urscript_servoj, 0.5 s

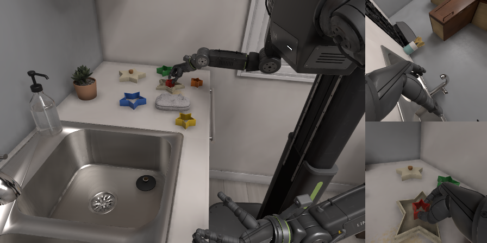R joints -18 21 16 103 10 -43 69, 439 -420 950, 49 28 -82, 50 -87 0, 11, tips 13 23 104, 13 56 105, 5 38 53, -9 36 47, -18 35 42. L joints -42 24 18 101 20 34 106, 346 409 1072, 84 -51 17, -52 -86 -3, 81, tips 13 10 103, 18 -89 104, 3 -89 105, -11 -90 102, -24 -88 86. Torso joints 930. Base. Camera 427 674 1472, -4 -82 -58, -100 2 5
servoj([-0.3120, 0.3676, 0.2833, 1.7997, 0.1704, -0.7540, 1.1976]) # right
rq_move(220) # right
set_thumb([0.013, 0.023, 0.104]) # right
set_index([0.013, 0.056, 0.105]) # right
set_middle([0.005, 0.038, 0.053]) # right
set_ring([-0.009, 0.036, 0.047]) # right
set_little([-0.018, 0.035, 0.042]) # right
servoj([-0.7400, 0.4163, 0.3228, 1.7648, 0.3546, 0.5881, 1.8530]) # left
rq_move(0) # left
set_thumb([0.013, 0.010, 0.103]) # left
set_index([0.018, -0.089, 0.104]) # left
set_middle([0.003, -0.089, 0.105]) # left
set_ring([-0.011, -0.090, 0.102]) # left
set_little([-0.024, -0.088, 0.086]) # left
set_torso([0.930])
set_base([0.000, 0.000, 0.0000])

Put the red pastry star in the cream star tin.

rq_move(215) # right
set_thumb([0.013, 0.022, 0.104]) # right
set_index([0.013, 0.057, 0.105]) # right
set_middle([0.005, 0.037, 0.053]) # right
set_ring([-0.009, 0.036, 0.046]) # right
